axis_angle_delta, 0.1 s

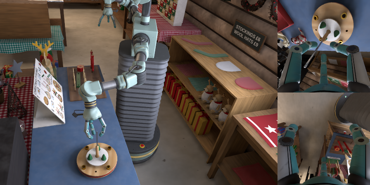R 334 -388 340, 0 0 -100, 0 100 0, 142, tips 0 -82 147, 71 41 147, -71 41 147. L 261 811 184, -19 38 -90, 42 -80 -43, 40, tips 0 28 146, 24 -14 147, -24 -14 147. Base. Camera 124 1620 1066, -6 -81 -59, -99 0 10

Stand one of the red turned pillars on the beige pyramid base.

right position: 0.0 0.0 0.0; index: 0.0 0.0 0.0; middle: 0.0 0.0 0.0
left position: 0.2 -0.4 0.3; rotation: -0.06 0.22 -0.97 0.2; gripper: 3.9; thumb: 0.0 0.0 0.0; index: -0.1 0.1 -0.1; middle: 0.1 0.1 -0.1
base: 0.0 0.0 0.0
